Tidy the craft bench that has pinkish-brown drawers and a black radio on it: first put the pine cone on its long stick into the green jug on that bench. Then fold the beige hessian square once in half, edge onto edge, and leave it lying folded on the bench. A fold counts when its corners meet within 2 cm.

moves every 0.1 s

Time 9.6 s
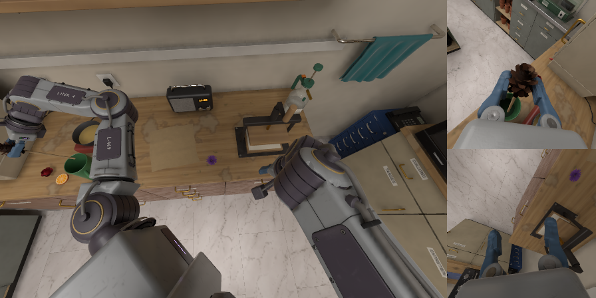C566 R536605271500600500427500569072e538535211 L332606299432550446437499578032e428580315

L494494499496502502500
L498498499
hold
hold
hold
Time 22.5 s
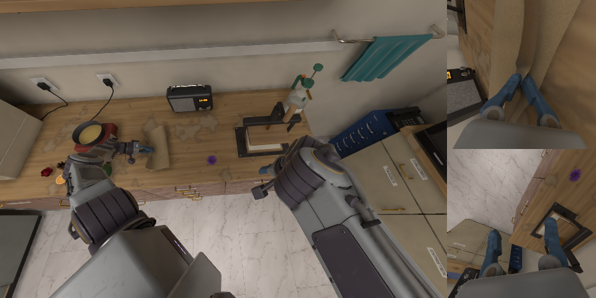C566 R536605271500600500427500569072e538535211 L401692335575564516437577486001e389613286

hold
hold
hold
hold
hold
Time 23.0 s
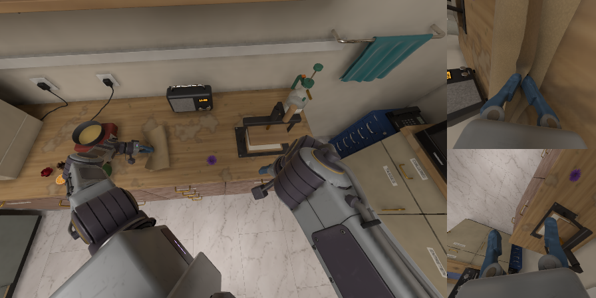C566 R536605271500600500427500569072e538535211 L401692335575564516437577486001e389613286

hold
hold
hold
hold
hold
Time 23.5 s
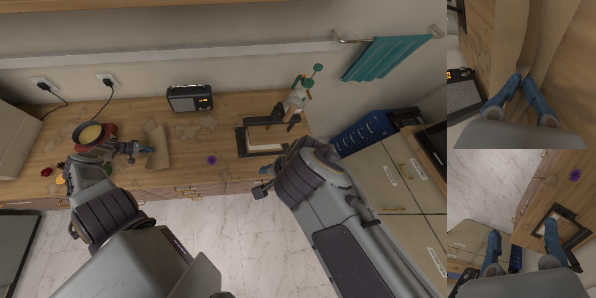C566 R536605271500600500427500569072e538535211 L401692335575564516437577486001e389613286

hold
hold
hold
hold
hold
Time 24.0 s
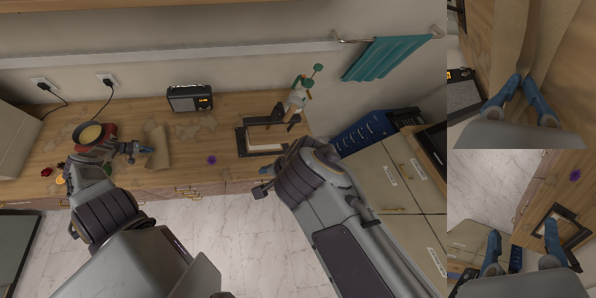C566 R536605271500600500427500569072e538535211 L401692335575564516437577486001e389613286

hold
hold
hold
hold
hold
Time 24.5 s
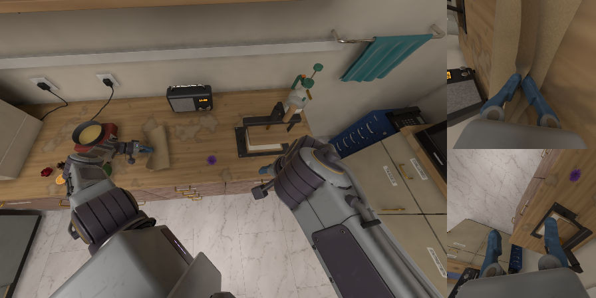C566 R536605271500600500427500569072e538535211 L401692335575564516437577486001e389613286

hold
hold
hold
hold
hold
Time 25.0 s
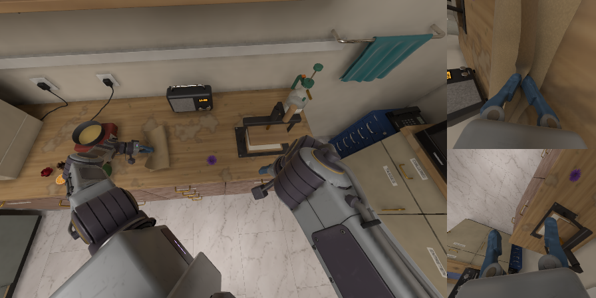C566 R536605271500600500427500569072e538535211 L401692335575564516437577486001e389613286

hold
hold
hold
hold
hold
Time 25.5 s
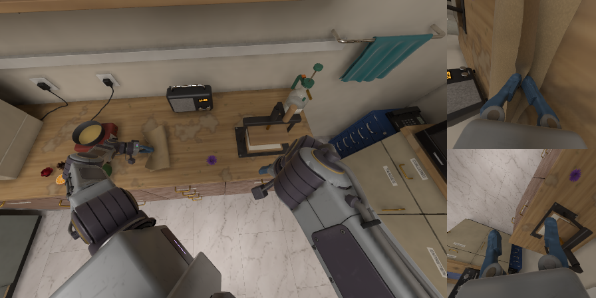C566 R536605271500600500427500569072e538535211 L401692335575564516437577486001e389613286

hold
hold
hold
hold
hold
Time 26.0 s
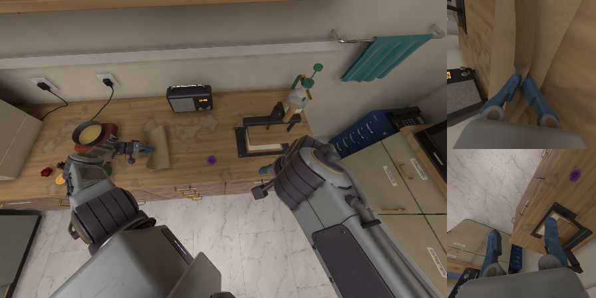C566 R536605271500600500427500569072e538535211 L401692335575564516437577486001e389613286

hold
hold
hold
hold
hold
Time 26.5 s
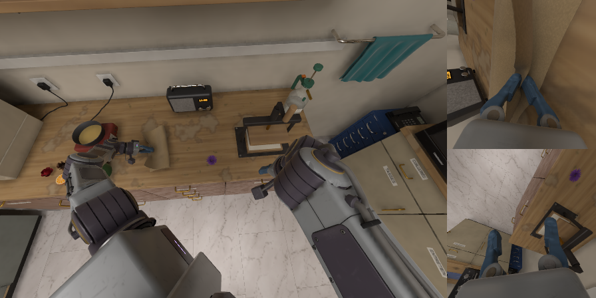C566 R536605271500600500427500569072e538535211 L401692335575564516437577486001e389613286

hold
hold
hold
hold
hold
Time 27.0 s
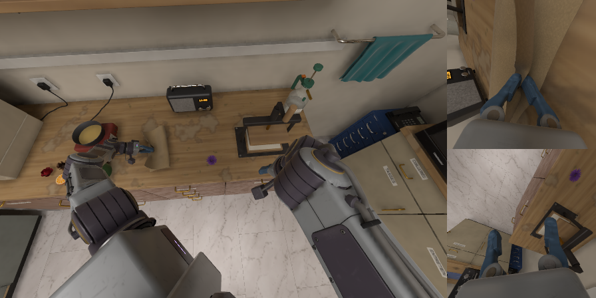C566 R536605271500600500427500569072e538535211 L401692335575564516437577486001e389613286

hold
hold
hold
hold
hold
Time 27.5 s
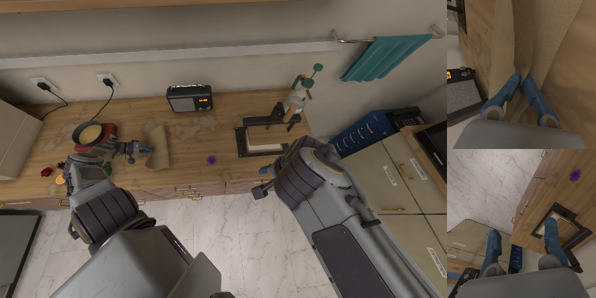C566 R536605271500600500427500569072e538535211 L401692335575564516437577486001e389613286

hold
hold
hold
hold
hold
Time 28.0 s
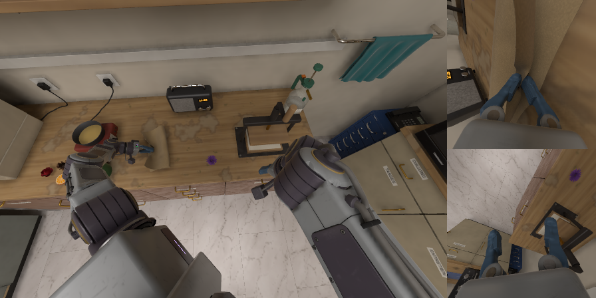C566 R536605271500600500427500569072e538535211 L401692335575564516437577486001e389613286

hold
hold
hold
hold
hold
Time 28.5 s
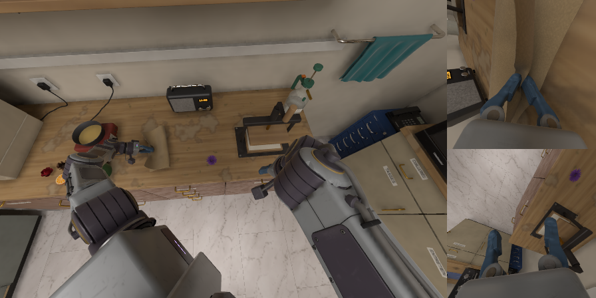C566 R536605271500600500427500569072e538535211 L401692335575564516437577486001e389613286

hold
hold
L500499500500500500510
L499498500500500500509
L495494499500500502500
